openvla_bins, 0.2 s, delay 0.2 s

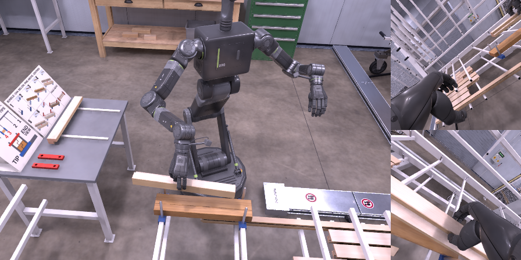R -51 223 1241, -2 75 66, -15 65 -74, 28, tips 15 25 124, 24 68 125, 6 68 125, -10 43 56, -22 42 51. L 598 -94 1506, -4 93 36, 8 -36 93, 60, tips 15 -9 124, 21 -84 125, 4 -84 125, -12 -85 122, -27 -87 109. Base. Camera 1261, 2 -75 -66

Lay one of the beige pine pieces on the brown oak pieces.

128 128 128 128 128 128 34 128 128 128 128 128 128 128 128 128 128 128 128 128 128 128 128 128 128 128 128 128 158 128 128 128 128 128 128 128 128 128 128 128 128 128 128 128 133 136 133
